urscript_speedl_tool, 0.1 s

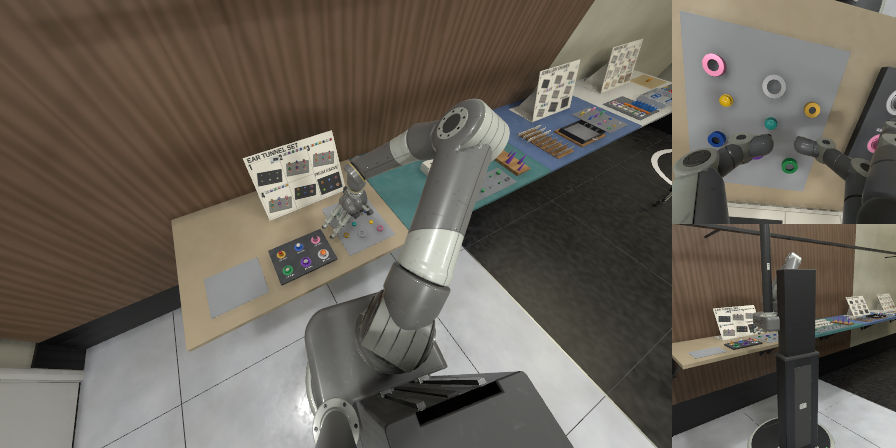R 69 808 591, -2 100 -2, -81 -3 -58, 24, tips 0 -25 158, 30 124 157, 0 22 160, -30 124 157. Base. Camera 870, 0 82 57, 100 0 0

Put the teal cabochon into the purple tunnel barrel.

speedl(in_tool([-0.004, -0.036, 0.067, 0.02, -0.06, -0.06]), a=5)
rq_move(215)
set_thumb([0.000, 0.000, 0.000])
set_index([0.000, 0.000, 0.000])
set_middle([0.000, 0.000, 0.000])
set_ring([0.000, 0.000, 0.000])
set_base([0.000, 0.000, 0.00])
